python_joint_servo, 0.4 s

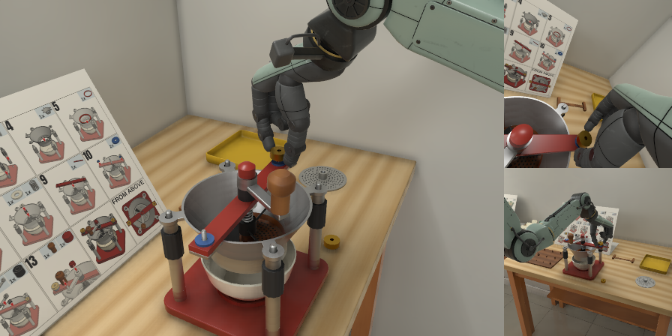R joints 0 18 88 -13 -72 23, 702 -27 190, 1 1 -100, 93 -38 0, 18, tips 19 30 148, 20 82 150, 8 53 89, -14 48 80. Torso joints 840. Base. Camera 387 444 482, 53 -68 -50, -80 -61 -2
arm.servo_j([0.002, 0.314, 1.543, -0.231, -1.252, 0.394])
arm.gripper.move(0.018)
arm.move_thumb(0.019, 0.030, 0.148)
arm.move_index(0.020, 0.082, 0.150)
arm.move_middle(0.008, 0.053, 0.089)
arm.move_ring(-0.014, 0.048, 0.080)
torso.move(0.840)
base.move(0.000, 0.000, 0.000)

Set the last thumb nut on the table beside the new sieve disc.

arm.servo_j([-0.113, 0.410, 1.395, -0.550, -1.465, 1.012])
arm.move_thumb(0.020, 0.030, 0.148)
arm.move_index(0.020, 0.081, 0.149)
arm.move_ring(-0.014, 0.049, 0.080)
